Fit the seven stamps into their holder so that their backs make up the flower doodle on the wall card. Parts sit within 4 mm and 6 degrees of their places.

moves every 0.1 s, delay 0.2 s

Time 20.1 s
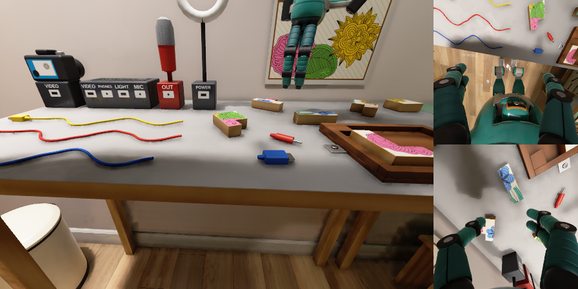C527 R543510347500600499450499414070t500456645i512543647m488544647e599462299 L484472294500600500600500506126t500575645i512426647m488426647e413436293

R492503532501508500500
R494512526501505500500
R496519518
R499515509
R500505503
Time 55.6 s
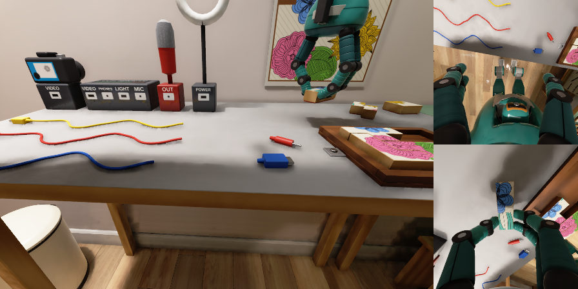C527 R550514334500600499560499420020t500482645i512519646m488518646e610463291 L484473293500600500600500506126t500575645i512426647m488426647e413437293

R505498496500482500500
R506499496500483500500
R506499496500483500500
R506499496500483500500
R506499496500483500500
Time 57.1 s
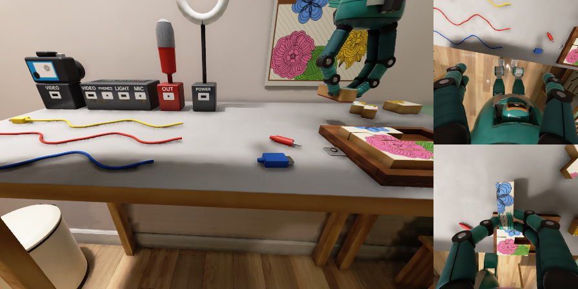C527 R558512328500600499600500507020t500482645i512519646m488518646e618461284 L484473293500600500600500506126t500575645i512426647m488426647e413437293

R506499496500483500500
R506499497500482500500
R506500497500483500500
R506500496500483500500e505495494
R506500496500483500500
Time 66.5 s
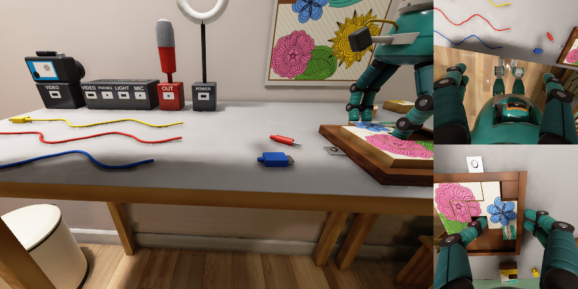C527 R568524315500600501504499600063t500460646i512539647m488539647e628460271 L484472293500600500600500506126t500575645i512426647m488426647e413436293

R500500502
hold
R500500501
hold
R500500499
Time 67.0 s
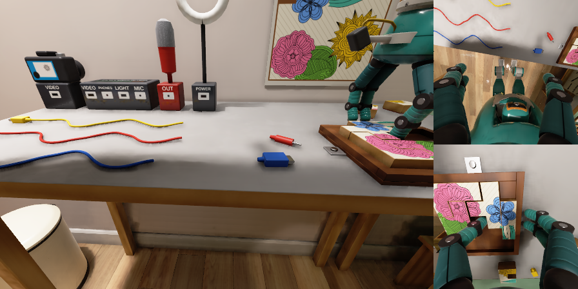C527 R568524316500600501504499600063t500459646i512539647m488539647e628460272 L484472293500600500600500506126t500575645i512426647m488426647e413436293

R500499498
hold
hold
R500499498
R500498496
R500498497
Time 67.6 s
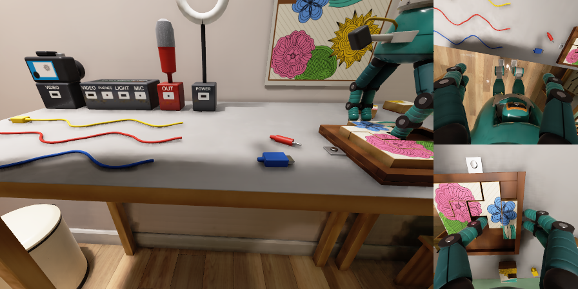C527 R568524316500600501504499600063t500459646i512539647m488539647e628460271 L484472293500600500600500506126t500575645i512426647m488426647e413436293

hold
hold
R502485500
R503472501500501500500
R505475503500506500500
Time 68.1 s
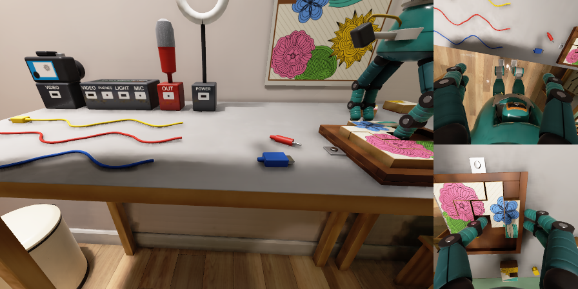C527 R568522315500600501504499600063t500459646i512539647m488539647e628460271 L484472293500600500600500506126t500575645i512426647m488426647e413436293

R506486505499512500500
R508492507500516500500
R509495508500517500500
R510497508500517500500
R510498509500518500500
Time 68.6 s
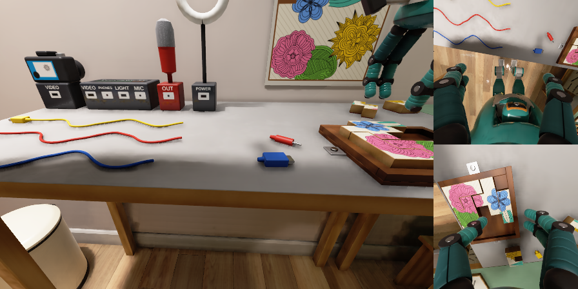C527 R571513317500600501523499597063t500459646i512539647m488539647e629456269 L484472293500600500600500506126t500575645i512426647m488426647e413436293

R510499509500518500500e500495498
R509500508500517500500
R509499508500517500500
R510499508500517500500
R510501508500517500500
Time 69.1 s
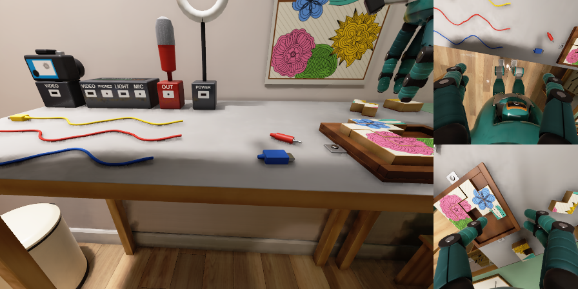C527 R576511322500600501553500585063t500459646i512539647m488539647e629453268 L484471294500600500600500506126t500575645i512426647m488426647e413436293

R510501508500517500500
R510500508500517500500
R510500508500517500500
R510500509500517499500
R510500509500517499500
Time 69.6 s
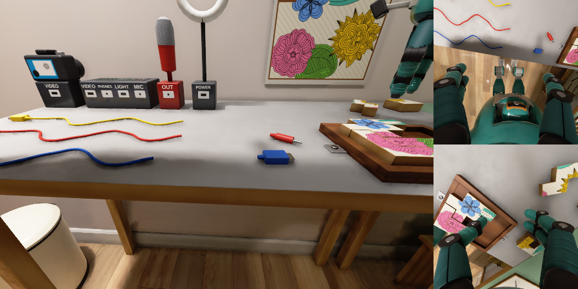C527 R582511326500600500578500563063t500459646i512539647m488539647e629453268 L484471294500600500600500506126t500575645i512426647m488426647e413436293

R509499508500517500500
R509499507500517500500m500501500
R509500508501517500500
R510501509501517500500
R510500508500517500500
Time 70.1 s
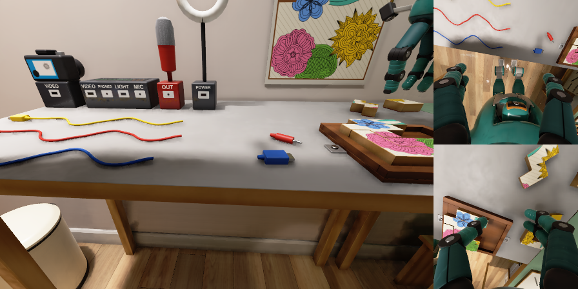C527 R587511331500600500594500535063t500459646i512539647m488539647e629454269 L484471294500600500600500506126t500575645i512426647m488426647e413436293

R510500507500517500500
R509500508500517500500
R509500508500517500500
R510500509500517500500
R510501509500517500500t500499500i500501500
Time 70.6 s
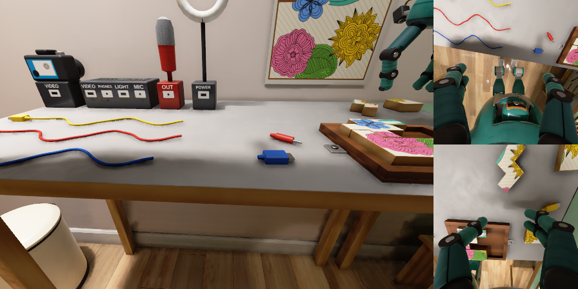C527 R592511335500600500600500503063t500459646i512539647m488540647e629455269 L484471294500600500600500506126t500575645i512426647m488426647e413436293

R510501508500517500500
R510501507500517500500
R510500508500517500500
R510500509500517499500e497498504
R510500508500517499500
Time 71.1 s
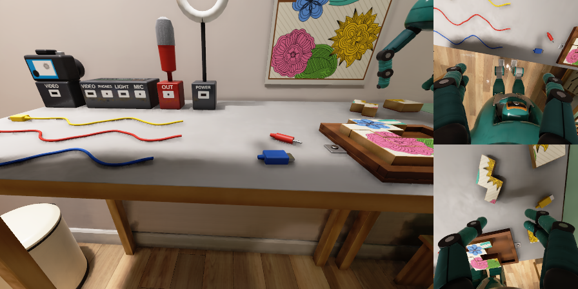C527 R598511339500600500596500471064t500459646i512540647m488540647e628456271 L484471294500600500600500506126t500575645i512426647m488426647e413436293

R509499508500517500500
R510500507500517500500
R510499508500517500500
R509500508500518500500
R509500508500518500500m500501500
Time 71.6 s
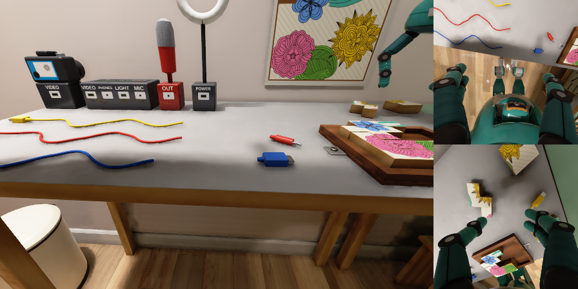C527 R603512344500600500581500442064t500459646i512540647m488540647e627456272 L484472293500600500600500506126t500575645i512426647m488426647e413436293

R509500508500517500500
R510501508500517500500
R510500508501517500500
R510499508501517499500
R510499508500517499500
